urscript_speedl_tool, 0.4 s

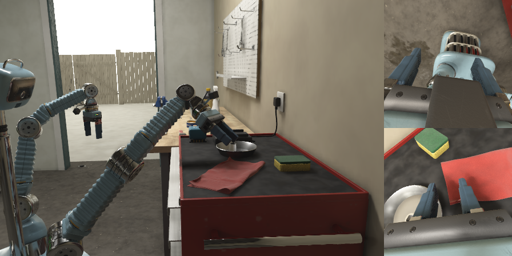R 124 236 963, 66 60 -45, -56 0 -83, 39. L -504 323 1459, 0 100 0, 74 0 -67, 94. Camera 1274, 0 20 98, 100 2 0

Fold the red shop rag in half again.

speedl(in_tool([-0.021, -0.001, 0.134, 0.25, -0.25, -0.35]), a=5) # right
rq_move(176) # right
speedl(in_tool([0.000, 0.000, 0.000, 0.00, 0.00, 0.00]), a=5) # left
rq_move(0) # left
